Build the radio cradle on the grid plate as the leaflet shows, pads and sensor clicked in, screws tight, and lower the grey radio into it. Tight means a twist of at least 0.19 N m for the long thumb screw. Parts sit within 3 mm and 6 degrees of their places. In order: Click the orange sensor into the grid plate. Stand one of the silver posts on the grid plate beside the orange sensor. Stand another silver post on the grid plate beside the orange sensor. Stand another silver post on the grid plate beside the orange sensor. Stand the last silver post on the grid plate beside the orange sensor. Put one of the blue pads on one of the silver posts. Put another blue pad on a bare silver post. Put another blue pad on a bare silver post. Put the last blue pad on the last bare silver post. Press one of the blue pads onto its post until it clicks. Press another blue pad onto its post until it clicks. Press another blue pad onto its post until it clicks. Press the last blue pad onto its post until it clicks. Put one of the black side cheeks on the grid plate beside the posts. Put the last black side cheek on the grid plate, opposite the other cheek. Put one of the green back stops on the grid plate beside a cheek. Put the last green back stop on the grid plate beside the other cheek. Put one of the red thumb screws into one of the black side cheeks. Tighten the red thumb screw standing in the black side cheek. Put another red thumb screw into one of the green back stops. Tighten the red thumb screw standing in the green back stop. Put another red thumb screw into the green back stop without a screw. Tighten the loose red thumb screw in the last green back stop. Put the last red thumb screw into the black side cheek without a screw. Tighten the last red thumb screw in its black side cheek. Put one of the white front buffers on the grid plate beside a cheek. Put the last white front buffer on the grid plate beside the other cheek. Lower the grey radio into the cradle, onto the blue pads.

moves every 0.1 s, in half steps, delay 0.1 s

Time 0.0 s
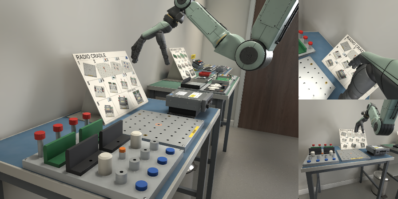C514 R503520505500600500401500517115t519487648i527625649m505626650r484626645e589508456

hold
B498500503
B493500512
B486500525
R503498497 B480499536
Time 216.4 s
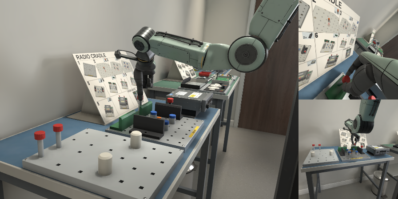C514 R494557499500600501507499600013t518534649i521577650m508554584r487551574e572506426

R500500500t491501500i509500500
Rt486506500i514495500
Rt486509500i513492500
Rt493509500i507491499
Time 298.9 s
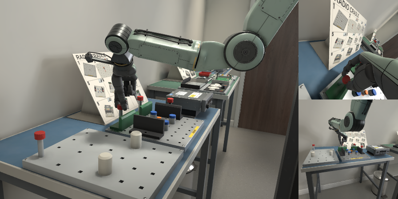C514 R478557462502600499508501600000t505543648i536567649m508554583r487550574e563504416

Ri494490496
Rt514511497i493489495
Rt514512496i492489494
Rt515513495i493488494
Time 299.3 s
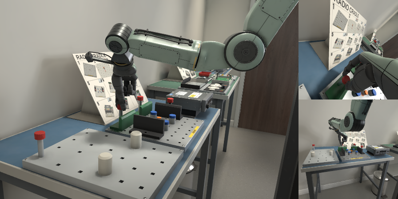C514 R478557462502600499508500600004t510539649i533569650m508554583r487550574e563504416

Rt514514495i494487494
Rt513516495i495486495
hold
R498500499t504500500i496501500
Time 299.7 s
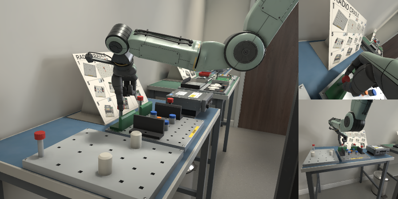C514 R478558462502600499508500600009t518535649i525573650m508554583r487550574e563504416

Rt502498500i498503500
Rt501496499i498505499
Rt498497499i502503499
Rt491500500i509501500
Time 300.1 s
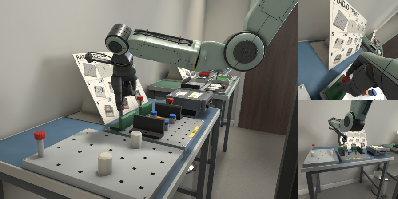C514 R478558462502600499508500600014t521533649i521577650m508554583r487550574e563504416

Rt485505500i515496500
Rt484509500i515492500
Rt491509500i509491500
Rt501511500i499489499
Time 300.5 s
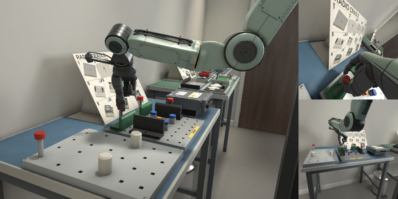C514 R478558462502600499508500600010t506536649i536574650m508554583r487550574e563504416

Rt510514499i493486497
Rt513515498i492485495
Rt514509499i494490496
Rt514509498i493490495
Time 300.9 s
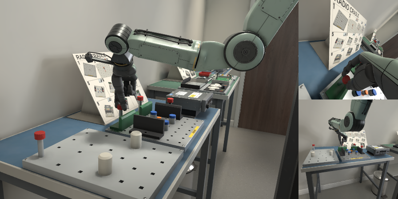C514 R478558462502600499508500600000t505542649i537566650m508554583r487550574e563504416

Rt514509498i492490495
Rt514511497i492489495
Rt515513496
Rt514514495i494487494
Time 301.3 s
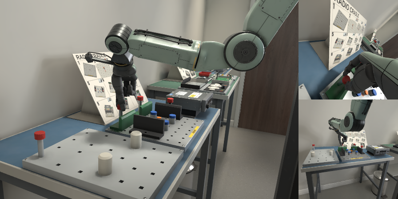C514 R478558462502600499508500600005t510538649i532570650m508554583r487550574e563504416

Rt513516494i494486494
Rt511517494
Rt509518495
Rt502499500i498502500
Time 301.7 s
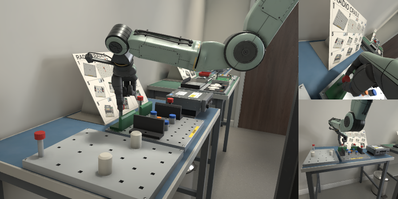C514 R478558462502600499508500600010t519535649i522573650m508554583r487550574e563504416

Rt502496500i499505500
Rt500496500i500505500
R500500500t494499500i506502500
Rt487503500i513498500
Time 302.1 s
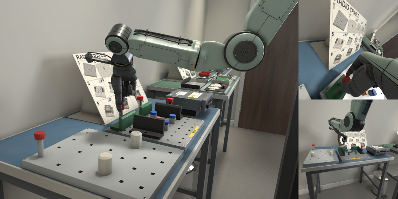C514 R478558462502600499508500600015t521531649i521577650m508554583r487550574e563504416

Rt483508500i516493500
Rt488509499i512491499
Rt497510499i503491499
Rt507513499i495488497
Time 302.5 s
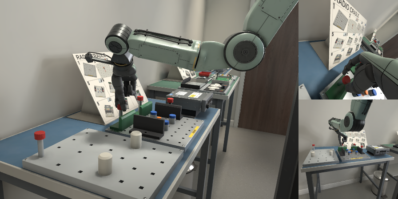C514 R478558462502600499508501600007t504538649i538572650m508554583r487550574e563504416

Rt512514498i491485495
Rt514509499i493489496
hold
Rt514509499i493490496
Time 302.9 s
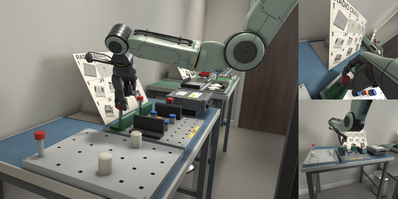C514 R478558462502600499508500600000t506542649i536567649m508554583r487550574e563504416

Rt515511497i493489495
Rt515512496i493489494
Rt515514495i493488494
Rt515515495i493487494
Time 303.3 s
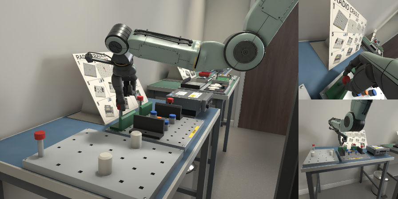C514 R478558462502600499507500600005t509538649i531570650m508554583r487550574e563504416

Rt515516495i495486495
Rt514517495
Rt509499500i497502500
Rt508496500i498505500
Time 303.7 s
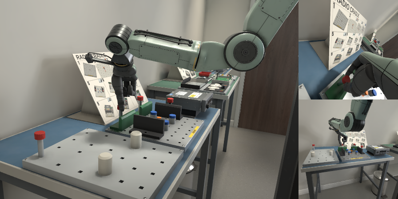C514 R478558462502600499507500600009t515536648i523573650m508554583r487550574e563504416

Rt506496500i498505500
Rt498498500i503503500
Rt489501500i510500500
Rt484506500i515495500
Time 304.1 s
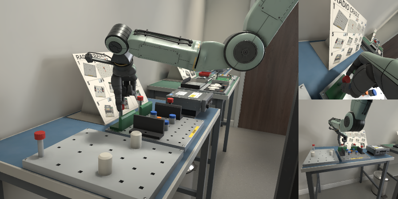C514 R477558462502600499507500600016t520531649i522578650m508554583r487550574e563504416

Rt485509500i515492500
Rt493510500i507491500
Rt504511499i498489498
Rt511514498i492485495
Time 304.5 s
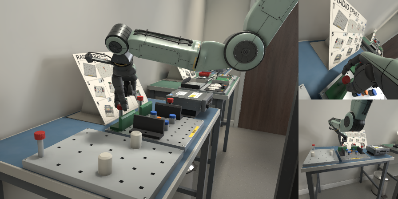C514 R478558462502600499508500600004t503539649i539571650m508554583r487550574e563504416

Rt513514498i492486495
Rt514509499i494490496
Ri493490496
Rt515509498i493490495
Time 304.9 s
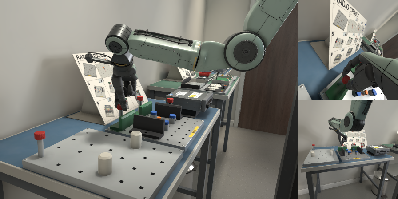C514 R478558462502600499508500600000t505542649i536567650m508554583r487550574e563504416

Rt516510497i492490495
Rt518511497i493489495
Rt519512497i493489495
Rt519513496i494488495
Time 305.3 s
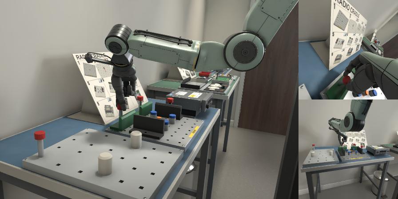C514 R477558462502600499507500600003t505540648i530569650m508554583r487550574e563504416

Rt520514496
hold
Rt512510498i500491497
Rt509499500i499501499
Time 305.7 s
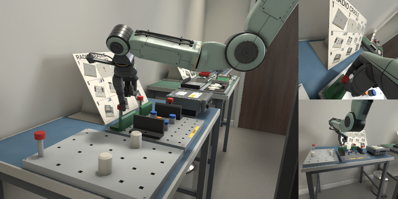C514 R479558463503600499507500600006t513538648i522572650m508554583r487550574e563504416

Rt509493501i498507500
Ri499506500
Rt503497500
Rt499499500i501501500
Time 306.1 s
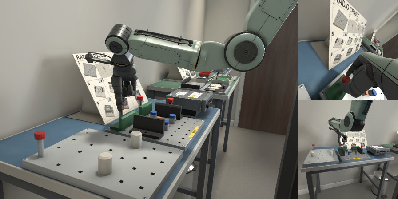C514 R478558462502600499507500600015t521532649i521578650m508554583r487550574e563504416

hold
Rt501500500i499500500
Rt500501500i499501500m500499503r500499502
Rt499501500i499502501m500498505r500498505
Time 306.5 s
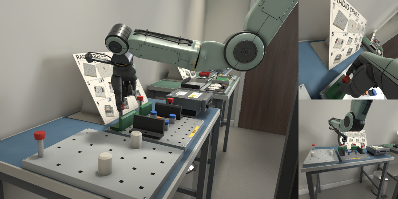C514 R478558462502600499508500600017t521531649i521579650m508554584r487550575e563504416

hold
Rt499503500i500498500m500500503
Rt499505500i500494500m500500502r500500501
Rt500505500i501494500
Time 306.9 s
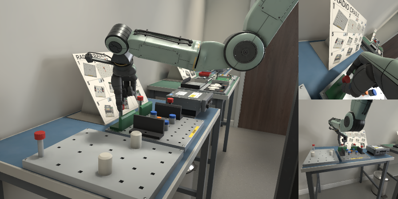C514 R478558462502600499508501600014t520533649i521579650m508552589r487548579e563504416

Rt500500499i501494500
Rt500502499i500497499
Rt501508498i501492498m500500498r500500499
Rt501515497i501488496m500499496r500500496
Rt501518496i502485495
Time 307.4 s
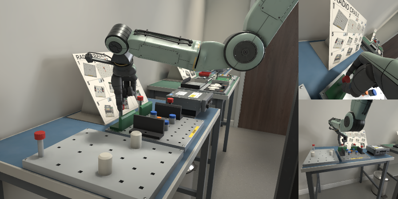C514 R478558462502600499508501600011t520534649i521575650m508552589r487548579e563504416

Rm500500496r500500496
R500500500t501508498i501492498m500501503r500500503
Rt500495500i500504500m500501505r500500505
Rt498495500i502504500m500501506r500500506
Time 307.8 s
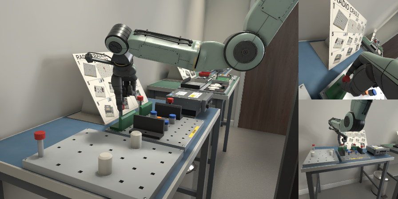C514 R478558462502600499508500600009t520535649i521575650m508552586r487548576e563504416

Rt492497500i507502500m500501504r500500504
Rt486503500i513497500m500501503r500500503
Rt485508500i515493500m500500503r500501503
Rt490509500i510492500
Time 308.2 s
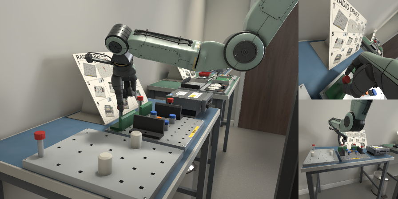C514 R478558462502600499508500600015t511531649i529577650m508553592r487548582e563504416

Rt500510500i501490499m500500502
Rt509513499i494487497r500500501
Rt512515498i491485495r500500501
Rt513508499i494489496m499501501r500500501
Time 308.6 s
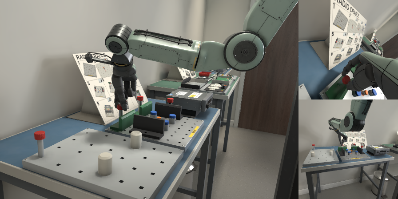C514 R478558462502600499508500600000t505543649i536566650m508553595r487549585e563504416

Ri494490496r500500501
Rt514507498
Rt514507498i493490495m500500501
Rt516508497i493489494
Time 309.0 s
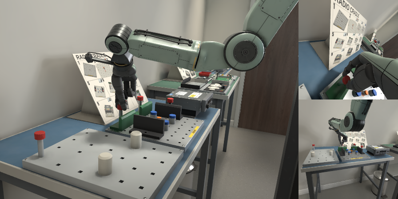C514 R477558462502600499507500600000t505543648i534568650m507554596r487549586e563504416

Rt517509497i493489494
Rt517510497i494488495r500500501
Rt518511497
Ri498487496
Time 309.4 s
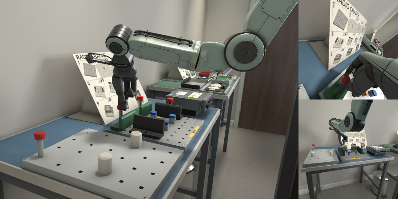C514 R478558463502600499507500600003t508541647i525571650m507554597r487549586e563504416

Rt511509498i500488496
Rt509500500i500497499
Rt508491501i499506500
Rt508490501i499507500
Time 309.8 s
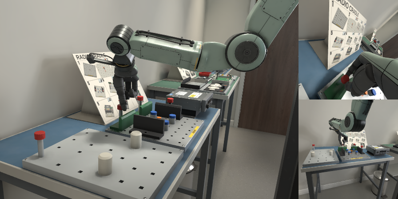C514 R479558463503600499507500600005t511539647i522572650m507554597r487549587e564504416

Rt505494501
hold
hold
hold
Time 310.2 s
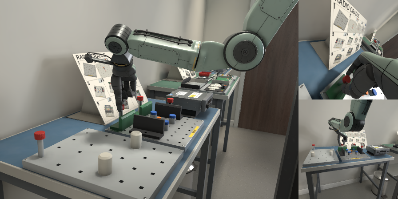C514 R477558462502600499507500600018t519529648i521579650m507554597r487549587e563504416

Rt500501500m500499498r500500499
Rt500502500i499502500m500500495r500499494
Rr500499493
R500496500t500499500i499504500m500499497
